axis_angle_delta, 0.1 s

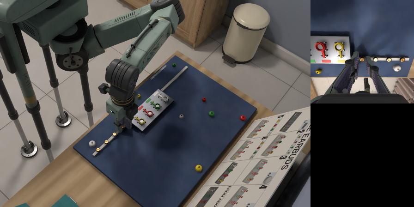R 546 -96 37, 0 0 -100, -2 -100 0, 17. Base. Camera 932 -541 1006, -30 49 -82, 78 62 8

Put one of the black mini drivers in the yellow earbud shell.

position: 0.0 0.0 0.0; rotation: -0.01 -0.01 -1.00 0.5; gripper: 0.9
